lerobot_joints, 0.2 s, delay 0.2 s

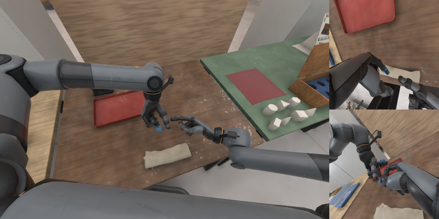R joints 38 79 -90 132 43 21 83, 352 -28 151, -39 89 -24, 92 40 -1, 0, tips 35 77 94, 30 110 121, 6 41 65, -13 38 59. L joints 72 57 -77 121 107 -87 137, 375 46 148, -61 -52 -60, -10 -70 71, 29, tips 14 -10 124, 25 -66 125, 6 -44 75, -13 -40 66. Torso joints 707. Base. Head 6 54. Camera 123 7 632, 58 6 -81, 10 -100 0
{"right_j1.pos": 38.0, "right_j2.pos": 79.3, "right_j3.pos": -90.0, "right_j4.pos": 131.6, "right_j5.pos": 43.2, "right_j6.pos": 21.3, "right_j7.pos": 82.9, "right_grip.pos": 0, "right_thumb_x.pos": 35.2, "right_thumb_y.pos": 76.8, "right_thumb_z.pos": 93.9, "right_index_x.pos": 29.5, "right_index_y.pos": 110.0, "right_index_z.pos": 120.9, "right_middle_x.pos": 5.6, "right_middle_y.pos": 40.5, "right_middle_z.pos": 64.6, "right_ring_x.pos": -13.0, "right_ring_y.pos": 37.8, "right_ring_z.pos": 59.3, "left_j1.pos": 72.4, "left_j2.pos": 56.6, "left_j3.pos": -77.4, "left_j4.pos": 120.9, "left_j5.pos": 106.6, "left_j6.pos": -86.6, "left_j7.pos": 136.9, "left_grip.pos": 30, "left_thumb_x.pos": 14.1, "left_thumb_y.pos": -9.6, "left_thumb_z.pos": 124.2, "left_index_x.pos": 25.3, "left_index_y.pos": -66.2, "left_index_z.pos": 125.0, "left_middle_x.pos": 5.6, "left_middle_y.pos": -43.9, "left_middle_z.pos": 75.0, "left_ring_x.pos": -13.1, "left_ring_y.pos": -40.3, "left_ring_z.pos": 66.4, "t1.pos": 707.4, "forward.pos": 0.0, "left.pos": 0.0, "turn_left.pos": 0.0, "pan.pos": 5.6, "tilt.pos": 54.5}

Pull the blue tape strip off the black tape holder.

{"right_j1.pos": 34.2, "right_j2.pos": 75.0, "right_j3.pos": -87.5, "right_j4.pos": 130.3, "right_j5.pos": 45.4, "right_j6.pos": 18.6, "right_j7.pos": 78.5, "right_grip.pos": 0, "right_thumb_x.pos": 35.1, "right_thumb_y.pos": 76.8, "right_thumb_z.pos": 93.9, "right_index_x.pos": 29.4, "right_index_y.pos": 109.8, "right_index_z.pos": 120.9, "right_middle_x.pos": 5.6, "right_middle_y.pos": 40.2, "right_middle_z.pos": 64.9, "right_ring_x.pos": -12.7, "right_ring_y.pos": 37.9, "right_ring_z.pos": 59.2, "left_j1.pos": 72.4, "left_j2.pos": 56.6, "left_j3.pos": -77.4, "left_j4.pos": 121.0, "left_j5.pos": 106.6, "left_j6.pos": -86.5, "left_j7.pos": 136.9, "left_grip.pos": 32, "left_thumb_x.pos": 14.0, "left_thumb_y.pos": -7.1, "left_thumb_z.pos": 124.2, "left_index_x.pos": 25.3, "left_index_y.pos": -66.2, "left_index_z.pos": 125.0, "left_middle_x.pos": 5.6, "left_middle_y.pos": -43.9, "left_middle_z.pos": 75.1, "left_ring_x.pos": -13.3, "left_ring_y.pos": -40.3, "left_ring_z.pos": 66.6, "t1.pos": 707.4, "forward.pos": 0.2, "left.pos": 0.0, "turn_left.pos": 0.0, "pan.pos": 5.5, "tilt.pos": 54.4}
